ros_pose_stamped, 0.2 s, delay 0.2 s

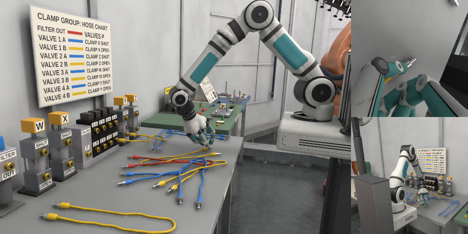R 455 84 37, -33 -43 -84, -91 37 17, 25, tips 0 -19 146, -20 7 93, 12 16 147, -13 18 146, 12 4 124. Base. Camera 123 1132 393, 40 -89 -22, -91 -42 1
pose: {position: {x: 0.4552, y: 0.0836, z: 0.0367}, orientation: {x: 0.554, y: -0.783, z: 0.081, w: 0.271}}
gripper: {position: 0.0247}
thumb: {thumb_x: 0.0000, thumb_y: -0.0185, thumb_z: 0.1458}
index: {index_x: -0.0200, index_y: 0.0068, index_z: 0.0930}
middle: {middle_x: 0.0119, middle_y: 0.0164, middle_z: 0.1466}
ring: {ring_x: -0.0129, ring_y: 0.0182, ring_z: 0.1464}
little: {little_x: 0.0123, little_y: 0.0040, little_z: 0.1243}
base: {forward: 0.0000, left: 0.0000, turn_left: 0.000}

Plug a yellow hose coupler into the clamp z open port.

pose: {position: {x: 0.4589, y: 0.0824, z: 0.0331}, orientation: {x: 0.575, y: -0.769, z: 0.089, w: 0.266}}
gripper: {position: 0.0261}
thumb: {thumb_x: 0.0000, thumb_y: -0.0195, thumb_z: 0.1464}
index: {index_x: -0.0200, index_y: 0.0067, index_z: 0.0939}
middle: {middle_x: 0.0121, middle_y: 0.0166, middle_z: 0.1467}
ring: {ring_x: -0.0129, ring_y: 0.0183, ring_z: 0.1463}
little: {little_x: 0.0127, little_y: 0.0036, little_z: 0.1240}
base: {forward: -0.0002, left: -0.0001, turn_left: 0.000}
